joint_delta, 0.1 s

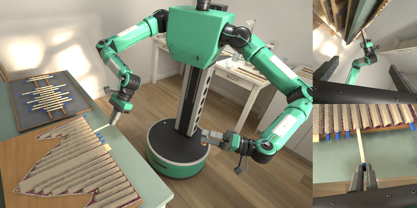R joints 69 21 -84 89 40 -83 81, 688 -58 56, 49 -10 -87, -19 -98 0, 7. L joints 24 65 -40 88 -21 60 -158, 566 337 127, 26 -96 -8, 57 8 82, 110. Torso joints 656. Base. Camera 1116 455 628, -69 -45 -57, -59 80 8

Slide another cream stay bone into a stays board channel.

R512483507414514544446493 L500501500502500499501500 T499 B500500500
